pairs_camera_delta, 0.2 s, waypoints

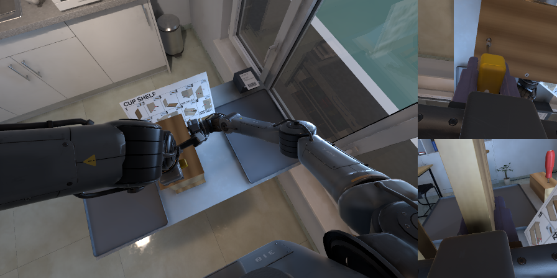R -149 -2 787, -93 35 -13, -37 -88 30, 20. L -99 88 516, 0 33 94, -37 -88 31, 26. Base. Camera 963, 0 -33 -94

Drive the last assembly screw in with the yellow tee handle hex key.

R: position x=+0 y=+0 z=+0 rotation rx=+0.1 ry=+0.2 rz=-0.4 grip=-20 | L: position x=+0 y=+0 z=+1 rotation rx=+0.0 ry=-9.0 rz=-25.0 grip=-26 | base forward=+0 left=+0 turn_left=+0.0
